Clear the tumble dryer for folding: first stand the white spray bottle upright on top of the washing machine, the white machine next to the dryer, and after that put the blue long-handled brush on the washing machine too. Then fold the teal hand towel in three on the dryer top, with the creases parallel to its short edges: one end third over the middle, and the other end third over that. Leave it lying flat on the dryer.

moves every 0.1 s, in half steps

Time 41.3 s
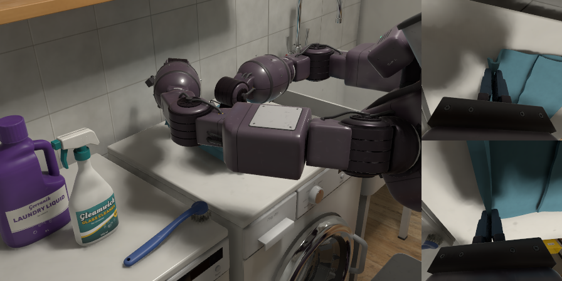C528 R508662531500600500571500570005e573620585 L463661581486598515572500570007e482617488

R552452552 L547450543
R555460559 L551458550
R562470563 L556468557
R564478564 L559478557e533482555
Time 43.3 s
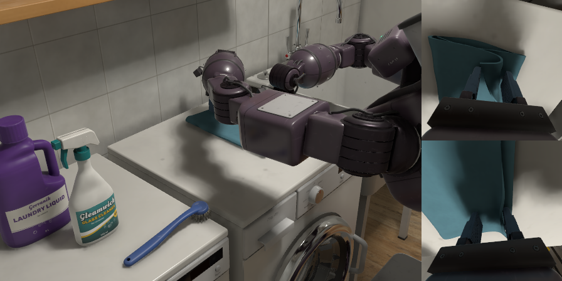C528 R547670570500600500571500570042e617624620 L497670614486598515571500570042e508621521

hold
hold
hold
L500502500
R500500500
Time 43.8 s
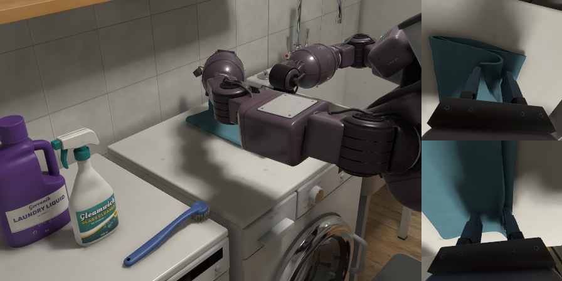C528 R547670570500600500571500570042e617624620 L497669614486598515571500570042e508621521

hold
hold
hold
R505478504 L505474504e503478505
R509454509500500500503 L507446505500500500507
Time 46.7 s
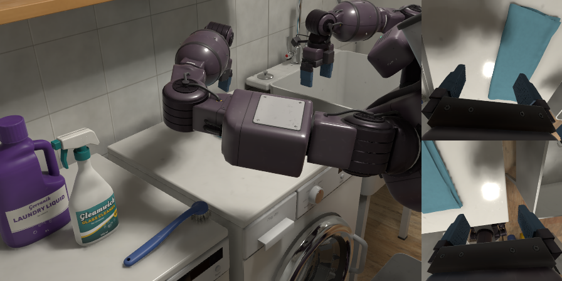C528 R578639597500600500572500570094e657604627 L492636570486598515572500570094e481604481

hold
hold
hold
hold
hold
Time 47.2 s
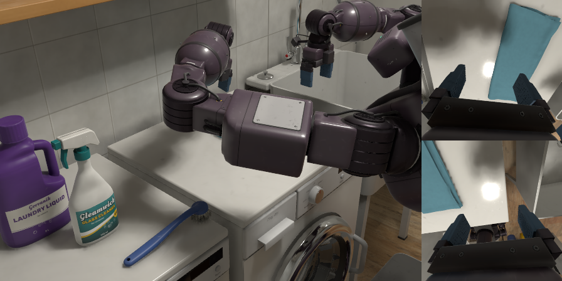C528 R578639597500600500572500570094e657604626 L492636570486598515572500570094e481604481

done
